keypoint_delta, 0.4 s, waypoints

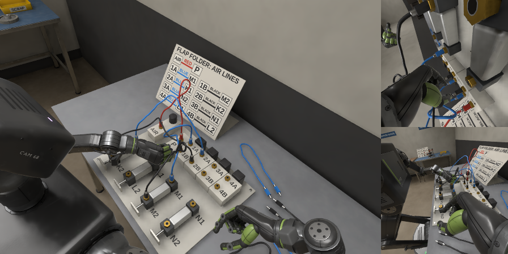R 109 600 222, -67 70 -23, -33 0 95, 13, tips 15 27 124, 15 67 126, 7 43 74, -10 40 66, -22 39 59. L -38 727 590, 68 34 65, -66 -10 74, 11, tips 15 -28 124, 15 -66 125, 6 -43 74, -10 -40 66, -21 -39 60. Base. Camera 826, 4 71 70, 100 -6 0

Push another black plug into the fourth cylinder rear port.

R483590498498500499497500508t500500500i500500500m500500500r500500500l500500500 L482455492500500501500500501t500500500i500500500m500500500r500500500l500500500 B500500500
